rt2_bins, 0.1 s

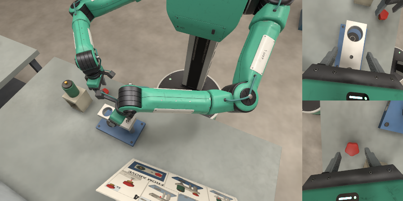R 535 -335 49, -1 0 -100, 93 37 -1, 66. L 651 -146 129, -1 -43 -90, -100 1 0, 80. Base. Camera 867 151 776, -44 -27 -85, -45 89 -5

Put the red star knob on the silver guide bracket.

0 127 129 120 128 128 131 102 125 135 138 128 128 130 70 128 128 128
